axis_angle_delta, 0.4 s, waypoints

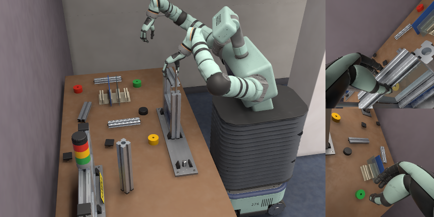R 546 -256 313, -17 -15 -97, 86 46 -22, 22, tips 10 22 104, 18 57 105, 3 56 105. L 497 103 297, 0 6 -100, -100 -6 -1, 34, tips 12 -20 107, 20 -66 108, 2 -67 109. Base. Camera 801 1527 1142, -15 -80 -58, -98 18 0

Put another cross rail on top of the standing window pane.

right position: 0.0 -0.1 0.1; rotation: -0.01 -0.41 -0.91 0.3; gripper: 2.2; thumb: 0.0 0.0 0.0; index: 0.0 0.0 0.0; middle: 0.0 0.0 0.1
left position: 0.0 -0.2 -1.4; rotation: 0.58 -0.31 -0.75 2.6; gripper: 1.9; thumb: 0.2 -3.0 -0.8; index: -0.1 1.4 -0.2; middle: 0.1 1.5 -0.3
base: -0.1 -0.1 0.0
